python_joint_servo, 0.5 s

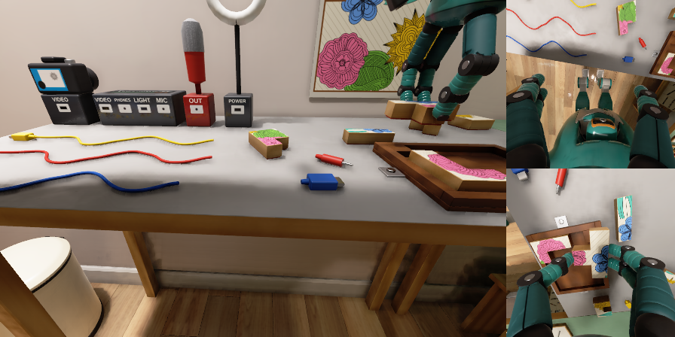R joints 95 84 -55 121 -83 93 -104, 447 -257 861, 0 0 -100, 97 -26 0, 46, tips 0 -32 145, 12 31 146, -12 31 146. L joints 130 52 -56 115 -63 106 8, 368 49 1020, 0 0 -100, 0 -100 0, 126, tips 0 75 145, 12 -74 147, -12 -74 147. Torso joints 353. Base. Camera 183 -6 904, 89 -6 -45, -7 -100 0
right.servo_j([1.667, 1.471, -0.961, 2.111, -1.446, 1.625, -1.820])
right.gripper.move(0.046)
right.move_thumb(0.000, -0.032, 0.145)
right.move_index(0.012, 0.031, 0.146)
right.move_middle(-0.012, 0.031, 0.146)
left.servo_j([2.269, 0.907, -0.985, 2.003, -1.104, 1.844, 0.148])
left.gripper.move(0.126)
left.move_thumb(0.000, 0.075, 0.145)
left.move_index(0.012, -0.074, 0.147)
left.move_middle(-0.012, -0.074, 0.147)
torso.move(0.353)
base.move(0.000, 0.000, 0.000)

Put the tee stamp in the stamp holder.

right.servo_j([1.587, 1.558, -0.972, 2.227, -1.460, 1.544, -1.936])
right.gripper.move(0.031)
right.move_thumb(0.000, -0.019, 0.142)
right.move_index(0.012, 0.021, 0.144)
right.move_middle(-0.012, 0.021, 0.144)
left.servo_j([2.257, 0.907, -0.990, 2.007, -1.111, 1.837, 0.144])
torso.move(0.357)
